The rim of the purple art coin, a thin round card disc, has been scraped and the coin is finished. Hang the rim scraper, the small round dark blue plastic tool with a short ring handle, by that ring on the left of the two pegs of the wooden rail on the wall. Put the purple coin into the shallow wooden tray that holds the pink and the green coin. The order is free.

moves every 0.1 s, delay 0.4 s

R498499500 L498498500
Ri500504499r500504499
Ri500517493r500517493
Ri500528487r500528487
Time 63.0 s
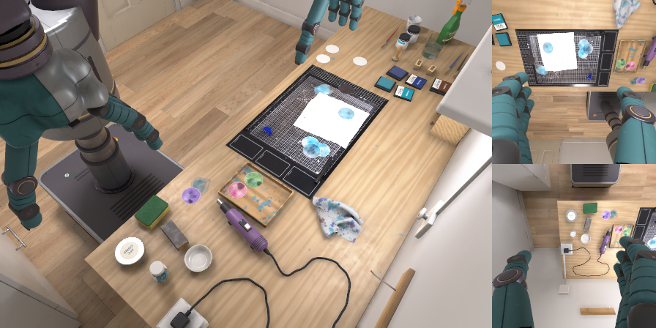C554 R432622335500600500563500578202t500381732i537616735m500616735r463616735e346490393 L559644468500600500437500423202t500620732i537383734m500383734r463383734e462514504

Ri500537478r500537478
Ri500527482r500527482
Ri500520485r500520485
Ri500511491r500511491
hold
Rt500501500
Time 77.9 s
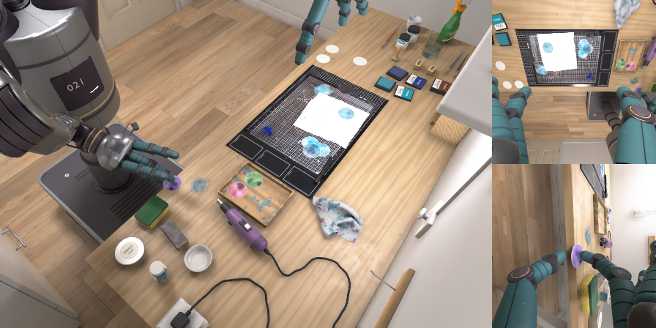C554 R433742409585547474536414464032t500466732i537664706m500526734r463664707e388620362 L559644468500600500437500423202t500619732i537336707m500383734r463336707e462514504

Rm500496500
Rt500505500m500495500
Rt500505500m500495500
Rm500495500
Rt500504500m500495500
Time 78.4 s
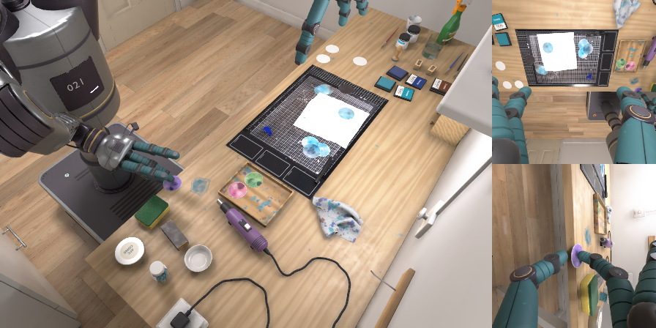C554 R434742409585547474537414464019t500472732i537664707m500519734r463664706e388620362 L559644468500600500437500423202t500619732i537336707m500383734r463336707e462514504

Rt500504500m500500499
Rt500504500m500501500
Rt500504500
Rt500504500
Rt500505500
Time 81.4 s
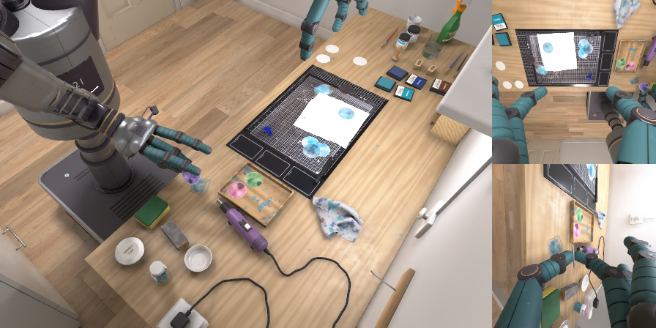C554 R461718403578558476549419467000t500485730i537625732m500510733r463625732e394572365 L559645468500600500437500423136t500590732i537336707m500426735r463336707e462514504

R564484486500498511500e519468542 Lt500490500m500512500
R563487487500497510500e524478548 Lt500490500m500512495
R555501486499498508500e527498544 Lt500490500m500512488
R543518486499499506500 Lt500488500m500511483
R526529488 Lt500488500m500512481
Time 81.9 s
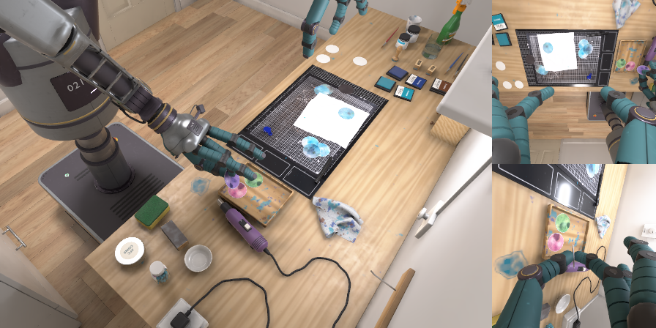C554 R494713396566572478566431471000t500485730i537624732m500510733r463625732e401550381 L559644468500600500437500423105t500577732i537336707m500443735r463336707e461514504

R513530490499500500500 Lt500488500m500510487
R503525493 L497497499t500488498m500503493
R500516494 Lt500488491m500502498
R499507496 Lt500488486
Lt500489482
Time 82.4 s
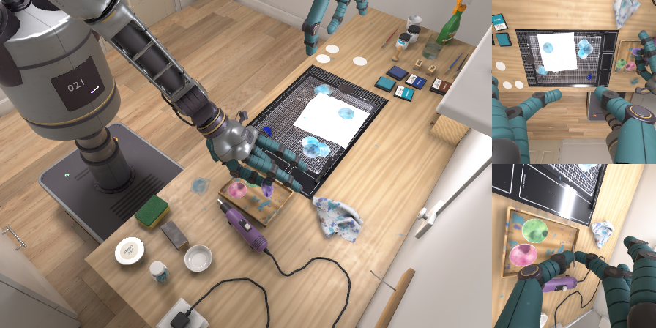C554 R518720390557580480575440473000t500485730i537625732m500510733r463625732e412556396 L559645468500600500437500423069t500561732i537336707m500464714r463336707e461514504

R498499499 L499498501t500489483
Lt500492495i500501501m500503499r500501501
Lt500496504i500507506m500512496r500507506
Lt500504503i500499500m500500501r500499500
L497497499t500501496
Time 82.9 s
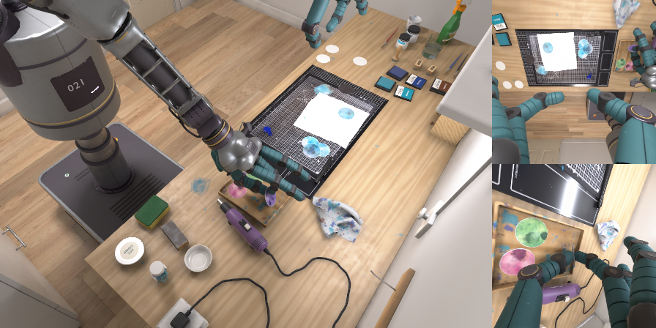C554 R519726388558579480574439473000t500485730i537625732m500510733r463625732e413561395 L559644468500600500437500423046t500541716i537336707m500467710r463336707e461514504

L496496499t500499494m500494502
hold
Lt500497497i500501501m500504498r500501501
Lt500499499i500499500m500499500r500499500
hold
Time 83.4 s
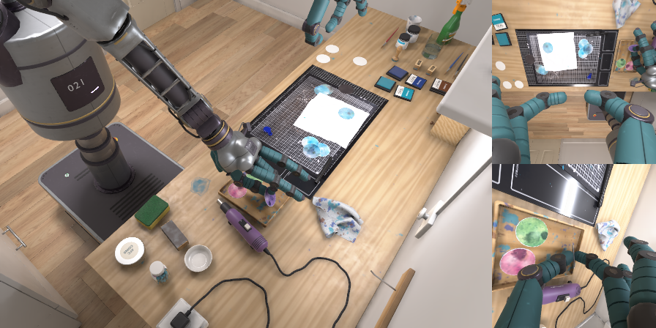C554 R519727388558579480574439473000t500485730i537625732m500510733r463625732e413561395 L559644468500600500437500423040t500538712i537337708m500470710r463337708e461514504

R499499500
R499502500
R499505499
R499508499
R498509500500499499500
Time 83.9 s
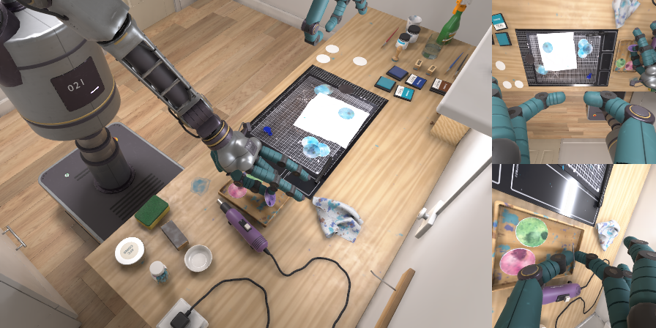C554 R519727389558579480574439473000t500485730i537625732m500510733r463625732e413561395 L559644468500600500437500423039t500535707i537336707m500468710r463336707e461513504

R498507501 Lr500499499
R499504500
hold
hold
Lr500498498
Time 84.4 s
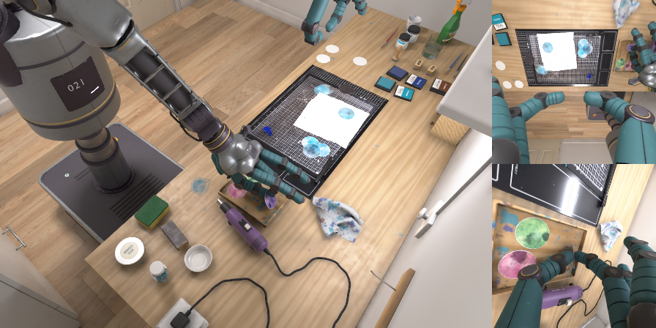C554 R519731388558579480574439474000t500485730i537625732m500511733r463625732e413566393 L559644468500600500437500423040t500535708i537337707m500468710r463337707e461513504

hold
Rt500504498m500493497
R498497499t500501499m500498499 Lr500497497
R497496499t500499500m500501500
R494495500t500499500m500501500
R491494502t500498500m500502500
R489495503t500497500m500502500
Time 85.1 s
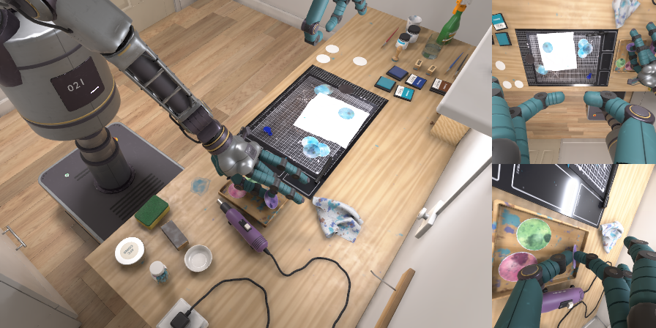C554 R519731389559579480574438474000t500485731i537625732m500511733r463625732e413566393 L558644468500600500437500423040t500535708i537337707m500468710r463338709e461513504

R487497504t500493500i500509496m500508500r500509496 Lr500496496
R486499505t500492501i500522488m500510501r500522488
R486497505t500493501i500526485r500530482
R487496505i500521486r500521486e499499498
R488493503i500519486m500502500r500518487e498496498
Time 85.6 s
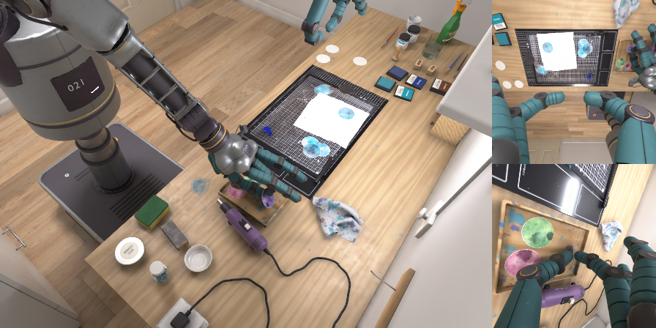C554 R516730389559578480574438474002t500483731i537625732m500513734r463625732e412564392 L558644468500600500437500423040t500535708i537337707m500468710r463339709e461513504

R490487502500500501500i500514489r500511491e498490501
R492478502t500499500m500501500r500508493e496482503
R494469503
R495463503i500502498r500505495
R496463503
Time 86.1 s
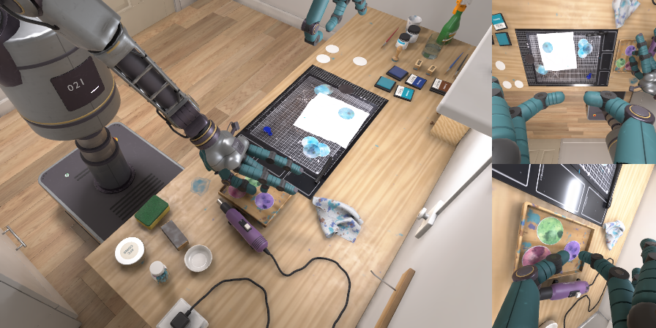C554 R510729392559578480574438474020t500475732i537654715m500523734r463656714e410562389 L559644468500600500437500423040t500535708i537337707m500468710r463339710e461513504

R496467502r500504496
R496476502r500504496
R497484501
R498492501r500504496
Rr500504496
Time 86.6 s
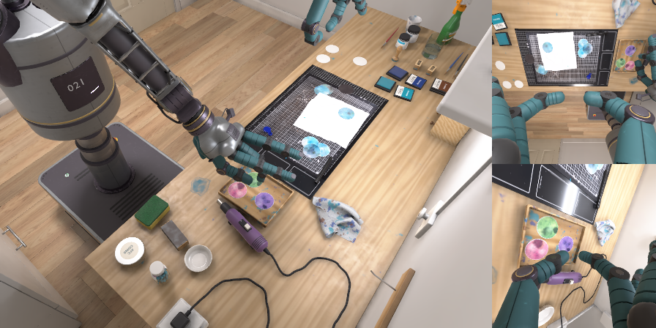C554 R507714393559578480574438474021t500474732i537664707m500523734r463659711e406548391 L558644468500600500437500423040t500535708i537337707m500468710r463339710e461513504

R499498500r500504496
Rr500504496
Rr500504496
Rr500504496
R492497494500501500500r500506495 L495504500500501500500
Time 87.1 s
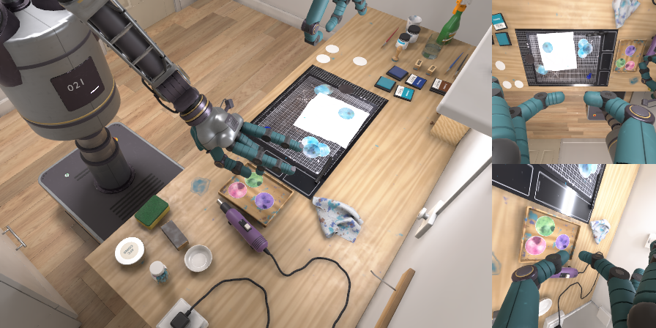C554 R506707394558579480574439474022t500474732i537664706m500523734r463656714e404541393 L559644468500600500437500423040t500535708i537337707m500468710r463339710e461513504

R482495484500502500500 L491513499500503499500
R470493472500503501500e482494476 L484527498501505499500
R461492463501504501500r500506494e476491471 L479538496501507498500
R456492458502505501500r500506494e472489470 L475546495501508498500
R455492457502505502500r500510491e471489472 L473550496501508498500
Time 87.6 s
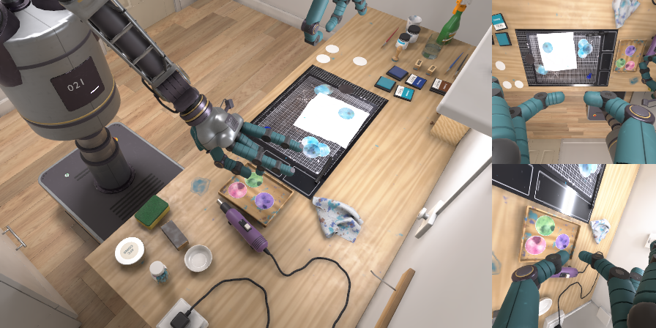C554 R504707392558579479574439473022t500474732i537664706m500523734r463653716e402540392 L558646468500600500436500423040t500535708i537337707m500468710r463339710e461513504

R455492457501505502500r500512489 L472551496501509498500
R455491458501505502500 L472552496501509498500
R455492458501505502500r500506494 L473552496501508498500i500499499
R455492458501505503500r500506495 L473552497500508498500
R455492457501505503500 L473552497500508498500
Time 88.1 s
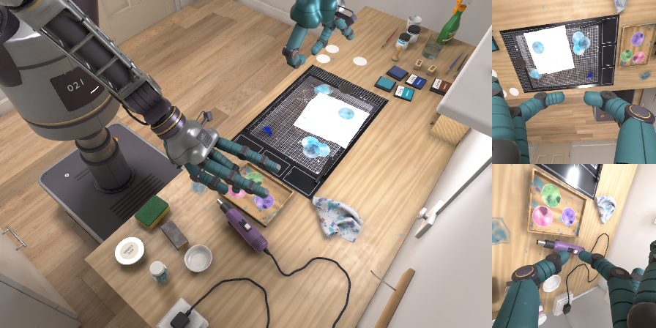C554 R485704373555580476573440467022t500474732i537664706m500523734r463657713e387533376 L547668466502600502426503433040t500535708i537337707m500468710r463339710e462516500

R455491458501505502500 L473552497501507498500
R455492457501506502500r500504496e467491482 L472551496501507498500i500498498
R454492457501506502500 L473551496501507498500
R455492457501505502500 L477551497500506498500
R455491458501505502500 L483550498500504498500i500497497
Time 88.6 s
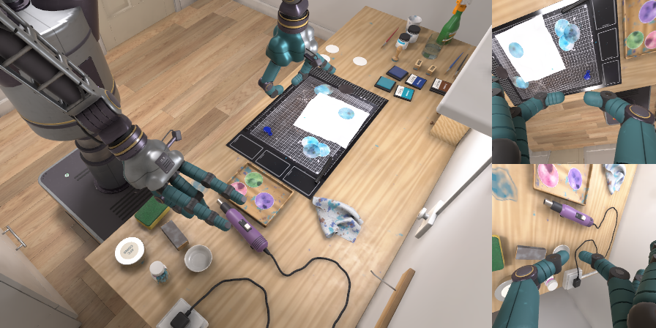C554 R464700353550582473572443461022t500474732i537664706m500523734r463662709e373528368 L536694464505600503417506444040t500535708i537337708m500468710r463339710e466522494

R456492459501505502500 L489543500500503499500
R456492459501505502500 L495536500
R457492460501505502500 L499525501
R460491462501505502500 L500517501
R465492467500505502500 L500507501i500496496
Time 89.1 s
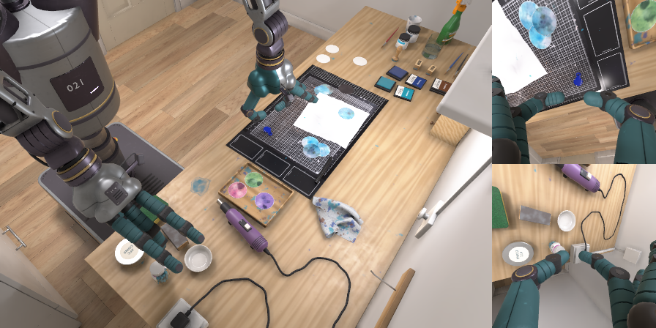C554 R439696329545584470570446453022t500474732i537664706m500523734r463661709e351521359 L523724462507600505411509454040t500535708i537338709m500468710r463339710e471540481

R471494473500504502500 L499502501
R479496482
R486497488500502501500
R492498494
hold
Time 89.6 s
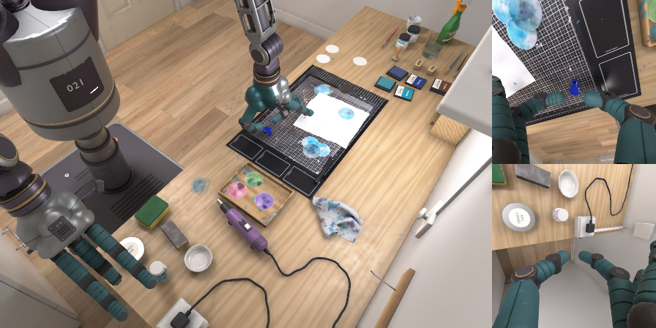C554 R421693311541586469568449447022t500474732i537664706m500523734r463661709e339518356 L523735462507600505411508455040t500535708i537339709m500468710r463339710e474547479

hold
hold
hold
R499498501
hold
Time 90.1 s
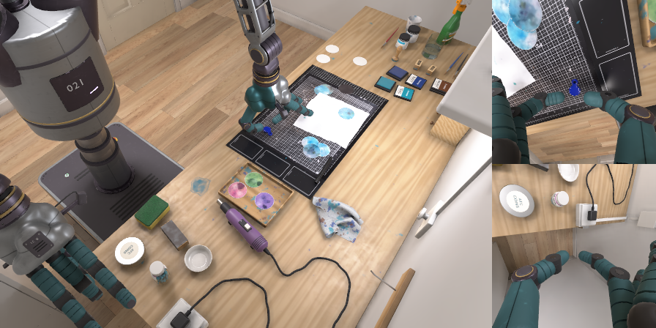C554 R414692305539587468567450445022t500474732i537664706m500523734r463661709e335517356 L523735462508600504411509455040t500535708i537339710m500468710r463339710e474547479

R500498502 L501499502
R500498502
hold
hold
hold
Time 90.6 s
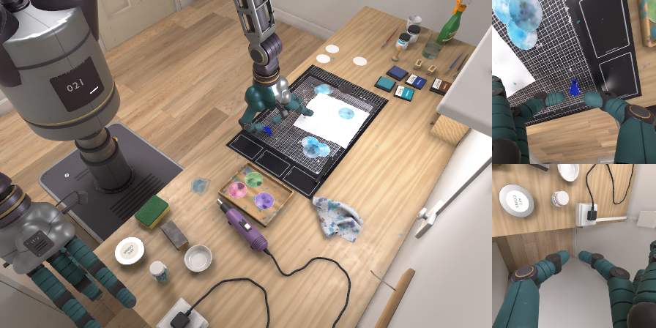C554 R414692305539587468567450445022t500474732i537664706m500523734r463661709e336517356 L523735462508600504411509455040t500535708i537339710m500468710r463339710e474547479

hold
L499501501
L498503502
L498504503
L498504502
L498504502499500500500
L498505501
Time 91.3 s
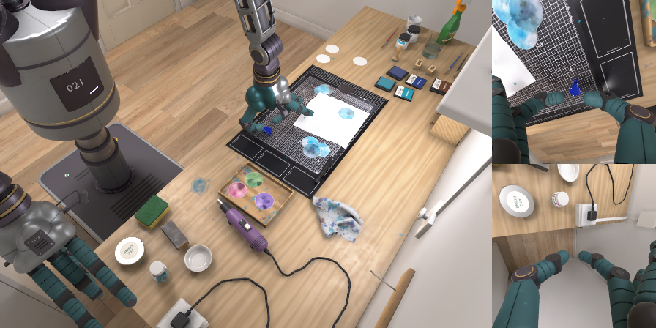C554 R414692305538587468567450445022t500474732i537664706m500523734r463661709e336517356 L523736463508600504411509455040t500535708i537339710m500468710r463339710e474548479

L499505501
L499504500
L500504501
L500504501
L500504501
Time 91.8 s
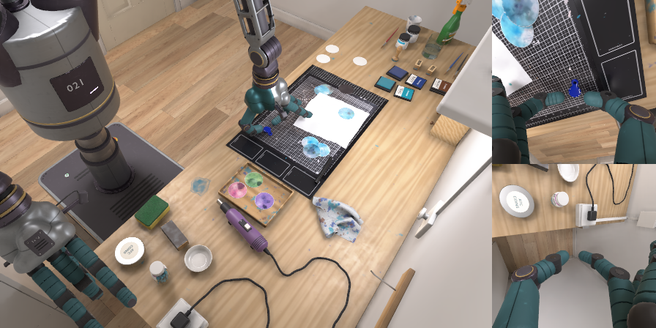C554 R414692305538587468567450445022t500474732i537664706m500523734r463661709e336517356 L522739463507600503411508455040t500535708i537339710m500468710r463339710e475549479

L499504500
L499498501t500500501
L500497501
hold
hold
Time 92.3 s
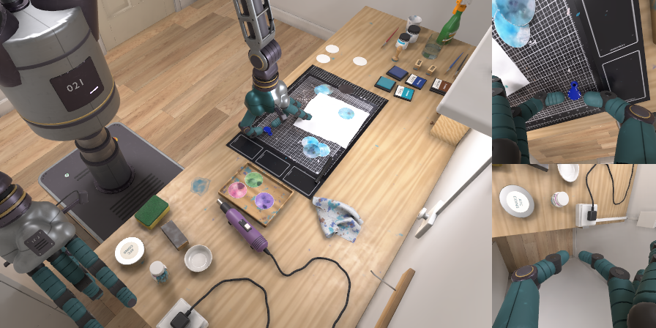C554 R414692305539587468567450445022t500474732i537664706m500523734r463661709e336517356 L522741463507600503411508455039t500535706i537339710m500468710r463339710e476552479

hold
hold
hold
L499500500
hold
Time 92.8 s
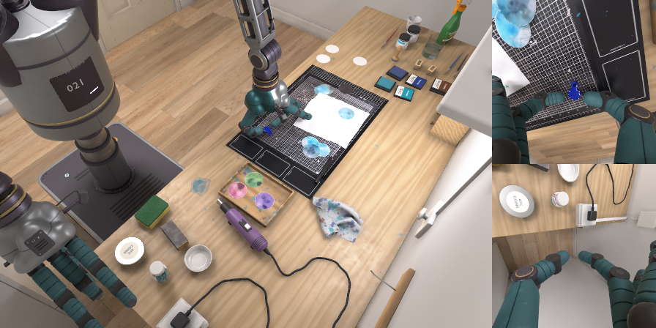C554 R414692305538587468567450445022t500474732i537664706m500523734r463661709e336517356 L523741463507600503411508455040t500535708i537339710m500468710r463339710e476552479

hold
hold
L500500501t500498501i500497497m500503500r500497497
Lt500496500m500505500
hold
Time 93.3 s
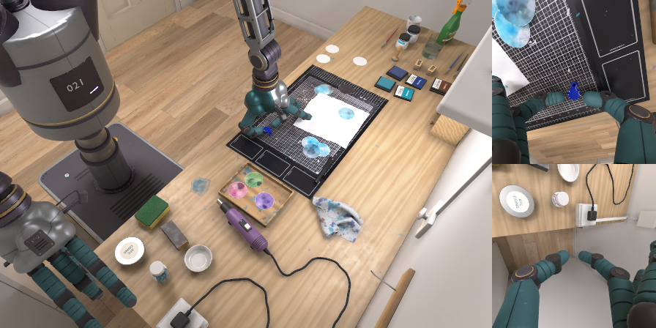C554 R414692305538587468567450445022t500474732i537664706m500523734r463661709e336517356 L523741463507600503411508455039t500535707i537339710m500468710r463339710e476552479

Lt500496500m500505500
Lm500505500
L499499501t500498501m500505500
Lt500497500m500505500
Lt500497500m500505500
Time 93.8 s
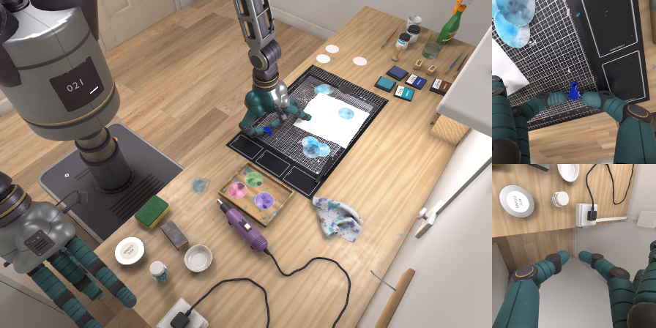C554 R414692305538587468567450445022t500474732i537664706m500523734r463661709e336517356 L523741463507600503411508455032t500531707i537340711m500472710r463340711e476552479

Lt500501500m500500501
Lt500500499i500496496m500502499r500496496
Lt500499499i500500499m500504498r500500499
L500498501t500498499i500503502r500503502
L500494501t500497499i500503503m500504498r500503503
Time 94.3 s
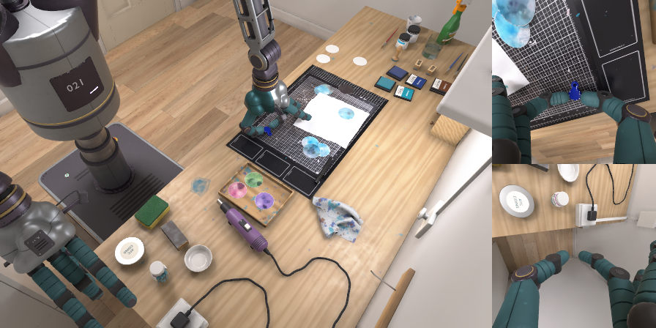C554 R414692305538587468567450445022t500474732i537664706m500523734r463661709e336517356 L523741463508600503411508455023t500529708i537341711m500478711r463341711e476552479

L499489501i500501500r500501501
L499484501t500496499i500500499m500504498r500500499
L500478500i500503502m500505498r500503502
L500472500501500500500t500495499i500511507m500506498r500505504
L501464494500499500500t500495498m500507497r500511507
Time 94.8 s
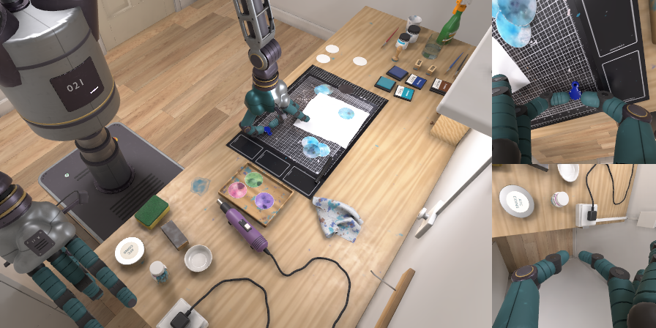C554 R414692305538587468567450445022t500474732i537664706m500523734r463661709e336517356 L523740463508600503411508455022t500529707i537348717m500479710r463347716e475550479

L502456484498498500500i500511507r500511507
L503455470496497500500i500511506m500508497
L506460456495496499500i500511506r500509505
L507467448494496500500t500495498i500510505r500509505
L507469444493496499500i500509504m500508496r500508504
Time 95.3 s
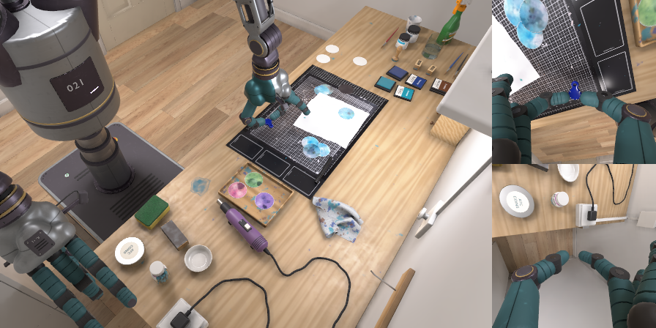C554 R414692305538587468567450445022t500474732i537664706m500523734r463661709e336517356 L523724460509600502412509454022t500528708i537359724m500478711r463358724e470538481

L507468446493495499500i500507503r500506503
L507467446493495499500r500505502
L506468447492496498500r500505502
L506470446491496497500e495497494
L506472446491495495500r500503501
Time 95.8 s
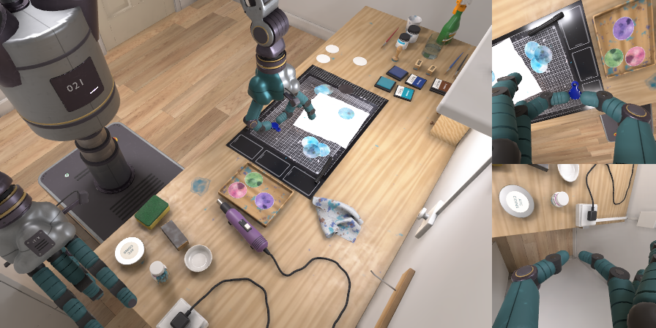C554 R414692305538587468567450445022t500474732i537664706m500523734r463661709e336517356 L527707434511599492416505446022t500528708i537374731m500479711r463369730e464529479

L507473445490495494500
L506475444489496493500
L506476445489495491500
L506476444489495490500
L505476444489495490500
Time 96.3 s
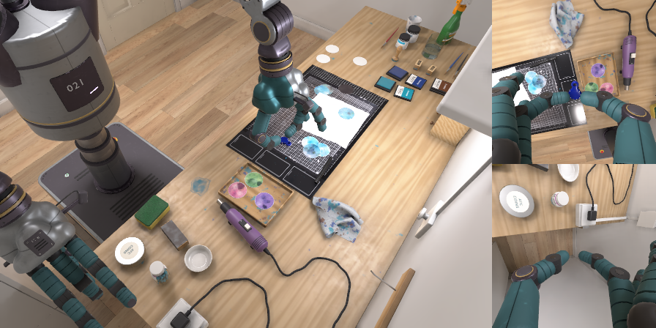C554 R414692305539587468567450445022t500474732i537664706m500523734r463661709e336517356 L530693409516597482421502439022t500528708i537375732m500479711r463375732e460526475

L506477444489495490500
L506478444489495489500
L506480443489495488500
L506481442488495487500
L506483442488496486500
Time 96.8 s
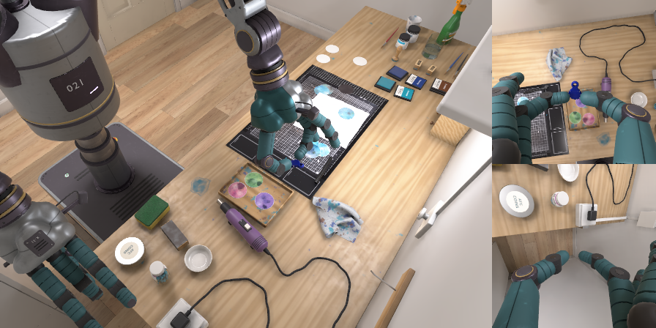C554 R414692305539587468567450445022t500474732i537664706m500523734r463661709e336517356 L534681379532589467427501432022t500528708i537375732m500479711r463375732e451524463

L506484442487496485500
L506485442487496485500
L506486442487496485500
L511489445489497486500e464552451
L518494451491498488500
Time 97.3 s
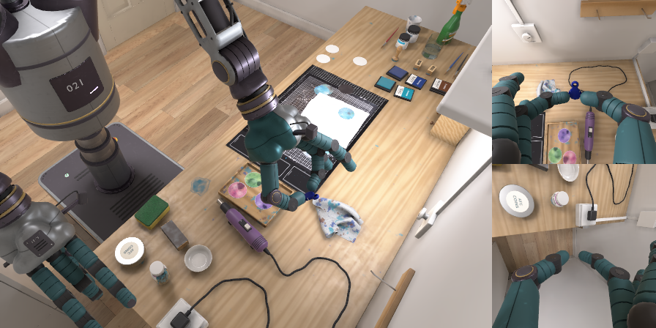C554 R414692305539587468567450445022t500474732i537664706m500523734r463661709e336517356 L539671344552571453433500425022t500528708i537375732m500479711r463375732e434531440

L523499460494498491500
R501498502 L524504472496499494500
L520505482
L516503491
L509500496
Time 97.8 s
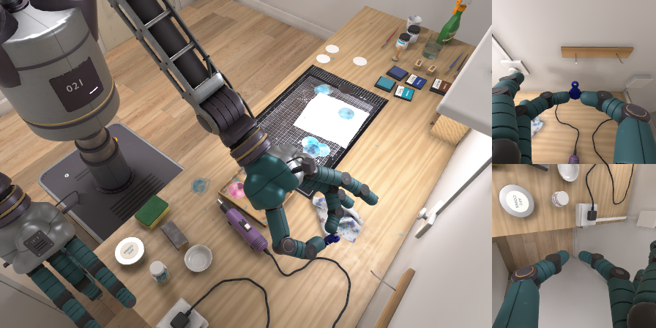C554 R414692305539586468567450445022t500474732i537664706m500523734r463661709e336517356 L547667317566553447437500422022t500528708i537375732m500479711r463375732e421553421

R499498501
L501499503
hold
hold
L500498502
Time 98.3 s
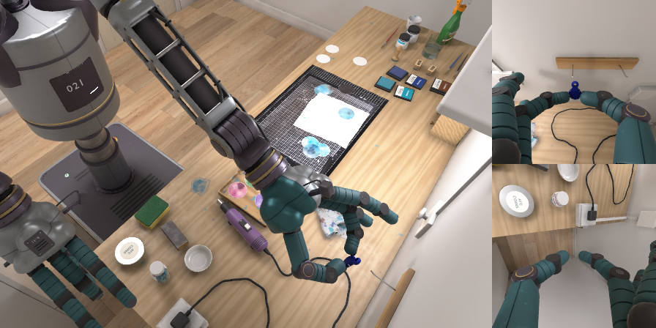C554 R414692305539587468567450445022t500474732i537664706m500523734r463661709e336517357 L554669310567551446437500422022t500528708i537375732m500479711r463375732e423564419

hold
L500497503
hold
hold
hold
L503499500
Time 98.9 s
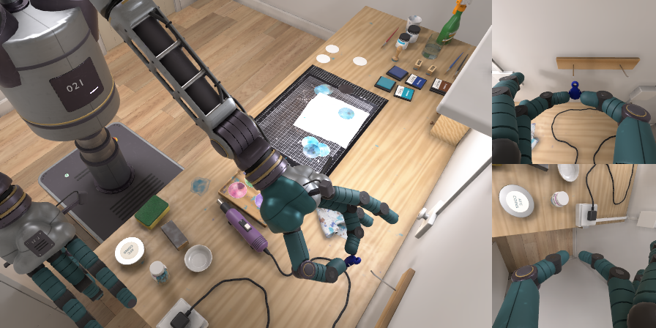C554 R414692305539587468567450445022t500474732i537664706m500523734r463661709e336517356 L554669310567550446437500422022t500528708i537375732m500479711r463375732e424564419

L506500498
L509501497
L510500497
L509500497
L506500498
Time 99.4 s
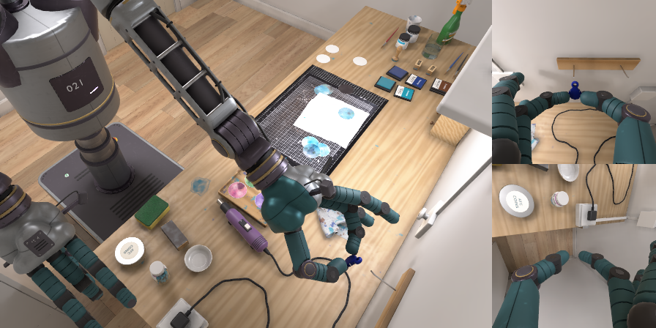C554 R414692305539587468567450445022t500474732i537664706m500523734r463661709e336517356 L555669310568550446437501422022t500528708i537375732m500479711r463375732e424564419

L503500499
L502498500
hold
hold
L500498502
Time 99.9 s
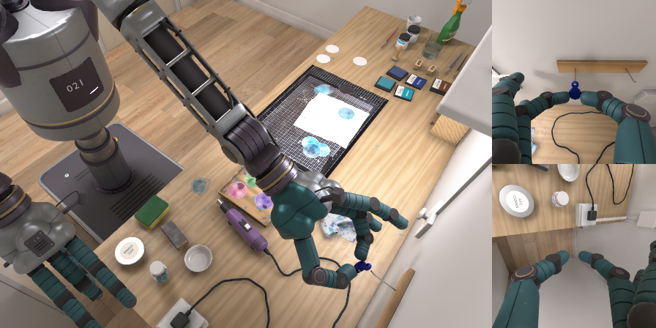C554 R414692305539587468567450445022t500474732i537664706m500523734r463661709e336517356 L559671307567550446437501422022t500528708i537375732m500479711r463375732e427571419

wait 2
L501498502
L502499501
L503500500
L503501499
L502502499
